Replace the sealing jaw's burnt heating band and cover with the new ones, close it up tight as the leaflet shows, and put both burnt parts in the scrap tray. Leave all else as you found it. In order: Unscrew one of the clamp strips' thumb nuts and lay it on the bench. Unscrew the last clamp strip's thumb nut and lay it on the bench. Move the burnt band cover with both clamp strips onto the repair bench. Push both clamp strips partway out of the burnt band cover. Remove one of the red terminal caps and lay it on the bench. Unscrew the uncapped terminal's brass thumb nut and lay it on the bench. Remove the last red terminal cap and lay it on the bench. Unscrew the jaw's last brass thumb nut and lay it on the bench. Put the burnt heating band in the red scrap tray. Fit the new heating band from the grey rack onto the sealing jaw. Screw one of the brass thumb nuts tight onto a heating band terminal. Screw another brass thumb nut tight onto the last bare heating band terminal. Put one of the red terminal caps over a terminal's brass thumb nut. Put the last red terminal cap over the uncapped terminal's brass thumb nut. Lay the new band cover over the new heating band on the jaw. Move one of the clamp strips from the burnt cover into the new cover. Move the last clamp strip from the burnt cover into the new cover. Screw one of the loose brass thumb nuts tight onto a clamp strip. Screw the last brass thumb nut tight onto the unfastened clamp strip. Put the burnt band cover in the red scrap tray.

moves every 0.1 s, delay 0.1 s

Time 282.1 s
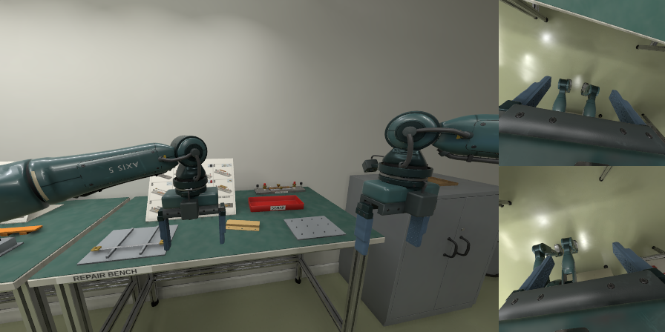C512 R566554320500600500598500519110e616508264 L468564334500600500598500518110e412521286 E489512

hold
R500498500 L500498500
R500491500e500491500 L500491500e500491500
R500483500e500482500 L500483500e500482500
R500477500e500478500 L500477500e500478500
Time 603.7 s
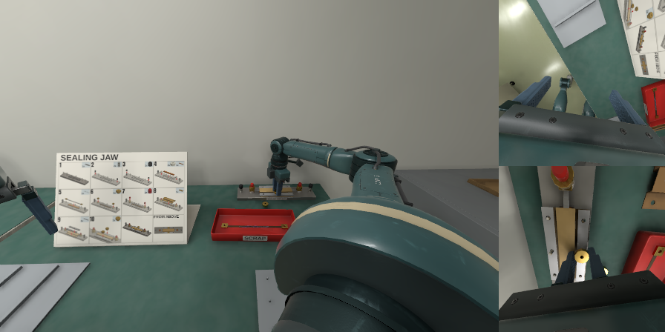C527 R528610399500600500530500405025e574548340 L405557289500600500563500578110e394515215 E449528

R500500500500475500510
R500500500500451500507
R500500500499444500500
R500499500499443501500
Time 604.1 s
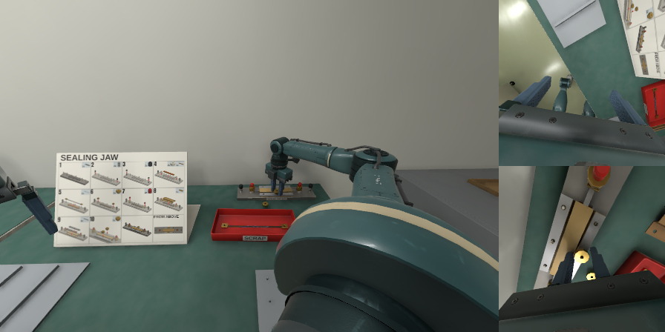C527 R528610399500600500570500429032e574548340 L405557289500600500563500578110e394515215 E449528

R500500500499443501500
R500500500500443500500
R500500500500443500500
R500500500499443500500
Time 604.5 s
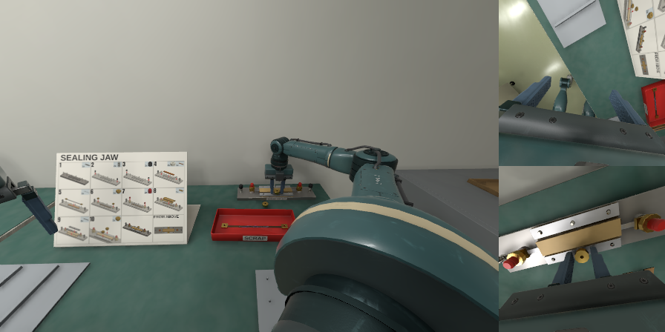C527 R528610399500600500600500509032e574548340 L405557289500600500563500578110e394515215 E449528

R500500500499443500500
R500500500500443500500
R500500500500443500500
R500500500499443500500
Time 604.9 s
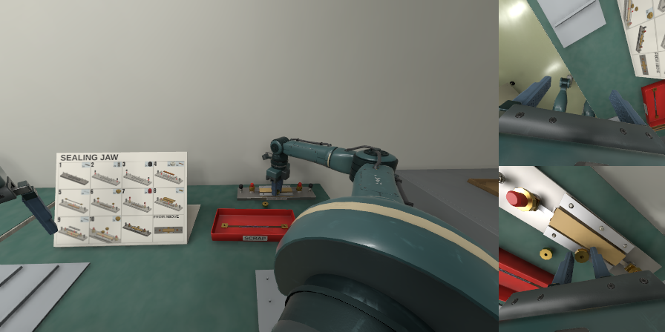C527 R528610399500600500557500582032e574548340 L405557289500600500563500578110e394515215 E449528

R500500500499443500500
R500500500499443501500
R500500500499443501500
R500500500500442500500
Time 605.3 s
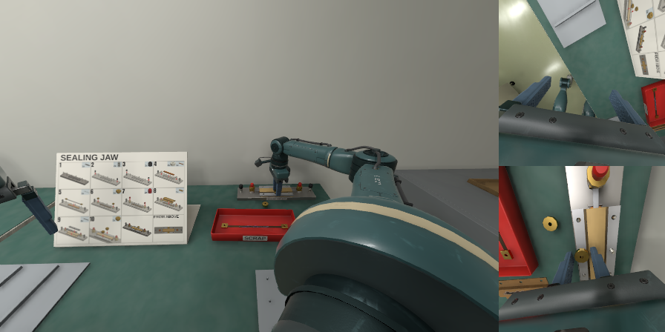C527 R528609399500600500473500596032e574548340 L405557289500600500563500578110e394515215 E449528

R500500500500443500500
R500500500500451500487
R500500500500491500500
R500500500500535500500
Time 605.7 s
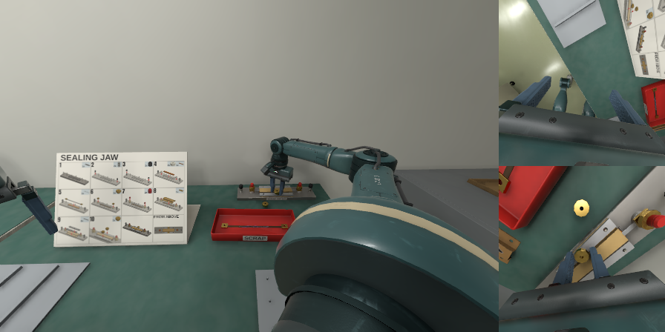C527 R528610399500600500416500554026e574548340 L405557289500600500563500578110e394515215 E449528

R500500500501554500500
R500500500501557500500
R500500500500557500495
R500500500500557500500
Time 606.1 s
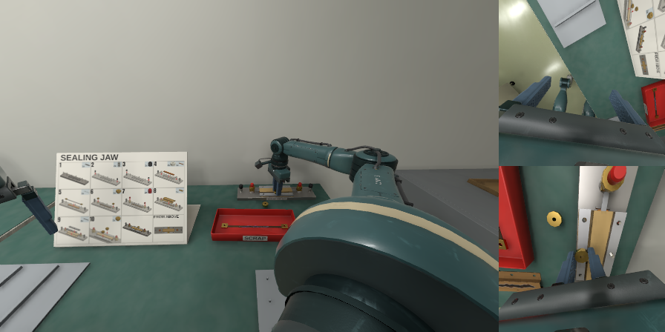C527 R528610399500600500479500598024e574548340 L405557289500600500563500578110e394515215 E449528

R500500500501557500500
R500500500501557499500
R500500500501557499500
R500500500501557500500
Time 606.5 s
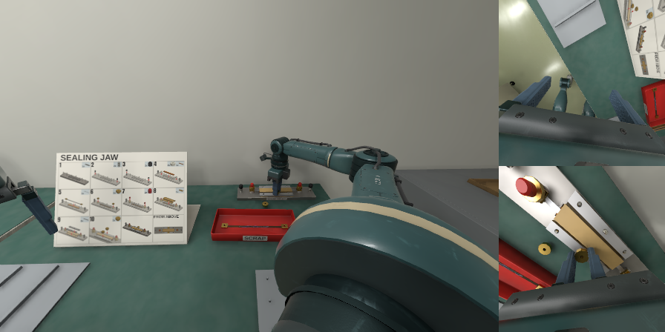C527 R528610399500600500562500578024e574548340 L405557289500600500563500578110e394515215 E449528

R500500500501557500500
R500500500501557499500
R500500500500558499500
R500500500501558500500
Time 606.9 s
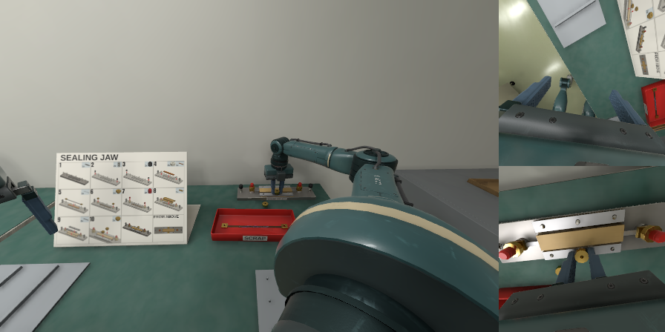C527 R528610399500600500600500502024e574548340 L405557289500600500563500578110e394515215 E449528

R500500500501557499500
R500500500500557499500
R500500500500557500500
R500500500501549500510
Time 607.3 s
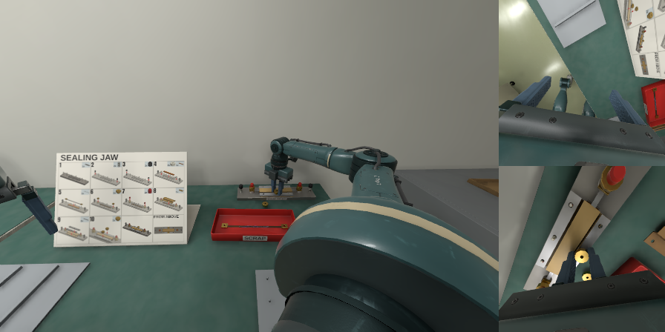C527 R528610399500600500565500424023e574548340 L405557289500600500563500578110e394515215 E449528

R500500500500508500509
R500500500500465500500
R500500500500446500500
R500500500499443500500
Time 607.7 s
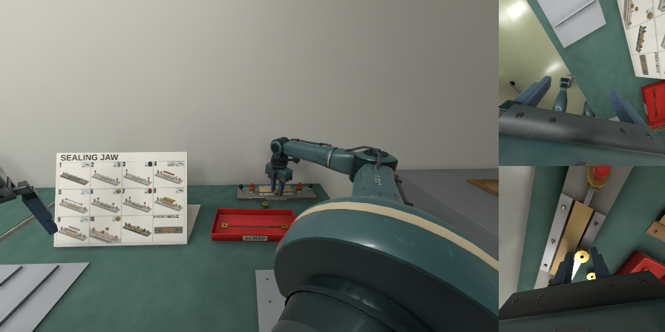C527 R528610399500600500571500429032e574548340 L405557289500600500563500578110e394515215 E449528

R500500500499443500500
R500500500500443500500
R500500500500443500500
R500500500499443500500
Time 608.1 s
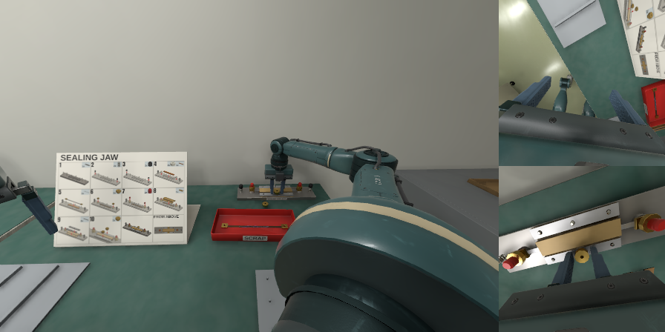C527 R528610399500600500600500509032e574548340 L405557289500600500563500578110e394515215 E449528

R500500500499443500500
R500500500499443500500
R500500500499443500500
R500500500500443501500
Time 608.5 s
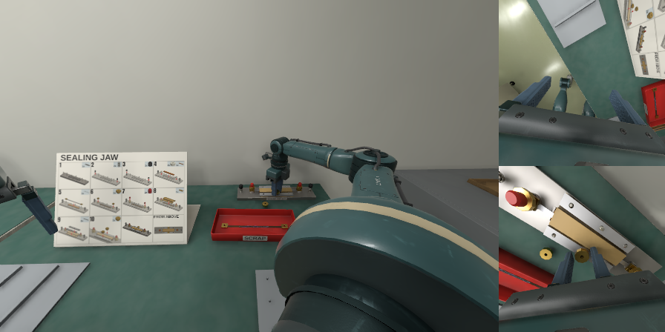C527 R528610399500600500557500582032e574548340 L405557289500600500563500578110e394515215 E449528

R500500500500443501500
R500500500499443500500
R500500500499443500500
R500500500500443500500
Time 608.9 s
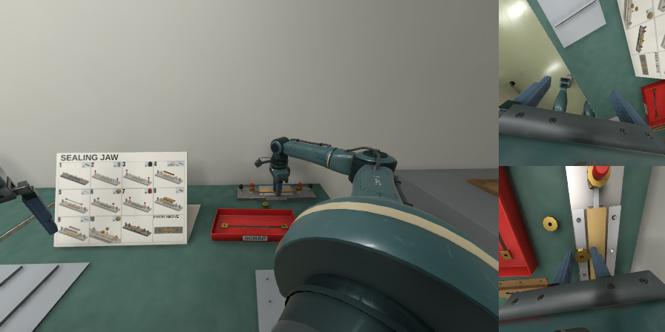C527 R528610399500600500473500596032e574549340 L405557289500600500563500578110e394515215 E449528

R500500500500443500500
R500500500500450500486
R500500500500491500500
R500500500500535500500
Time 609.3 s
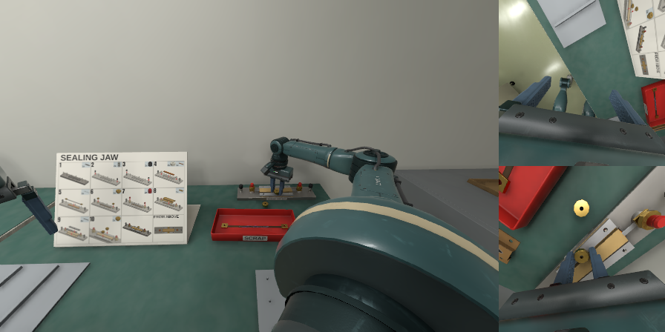C527 R528610399500600500416500554026e574548340 L405557289500600500563500578110e394515215 E449528

R500500500500554500500
R500500500501557500500
R500500500501558500500
R500500500500558500500
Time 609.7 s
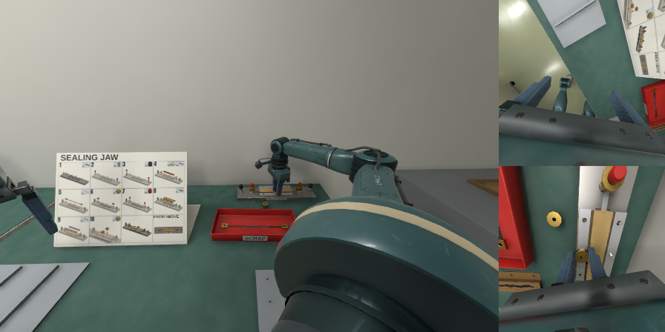C527 R528610399500600500480500598025e574548340 L405557289500600500563500578110e394515215 E449528

R500500500500557500500
R500500500501557499500
R500500500501557499500
R500500500501557500500
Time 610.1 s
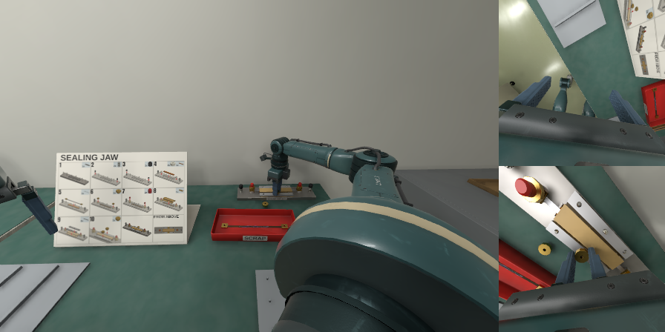C527 R528610399500600500562500578025e574548340 L405557289500600500563500578110e394515215 E449528

R500500500501557500500
R500500500500557499500
R500500500500557499500
R500500500501557499500
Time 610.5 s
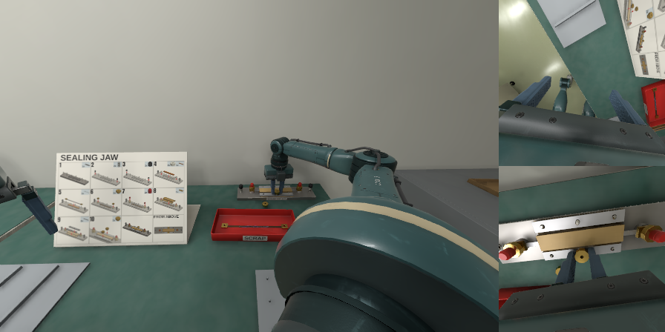C527 R528610399500600500600500502025e574549340 L405557289500600500563500578110e394515215 E449528

R500500500501557499500
R500500500501557500500
R500500500501557500500
R500500500500553500500
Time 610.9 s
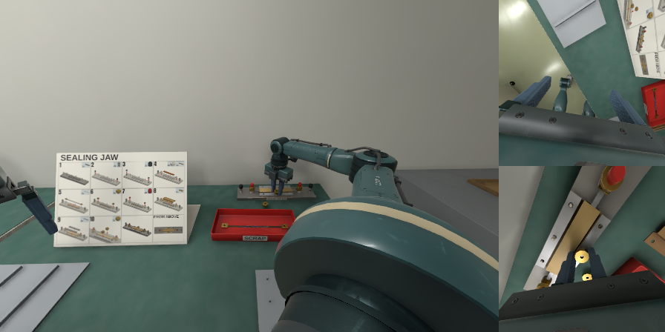C527 R528610399500600500565500424025e574549340 L405557289500600500563500578110e394515215 E449528

R500500500500533500500
hold
hold
hold
